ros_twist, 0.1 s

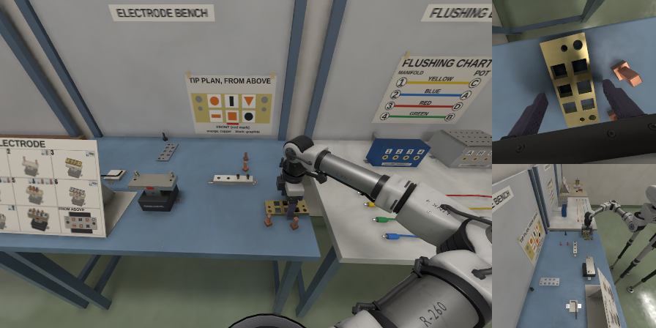R 695 -1 35, 0 0 -100, -95 -30 0, 82. Base. Camera 253 23 544, 75 21 -63, 27 -96 0

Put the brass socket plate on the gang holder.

twist: {linear: {x: -0.001, y: 0.000, z: -0.020}, angular: {x: 0.00, y: 0.00, z: 0.00}}
gripper: {position: 0.082}
cmd_vel: {linear: {x: 0.000, y: 0.000}, angular: {z: 0.00}}
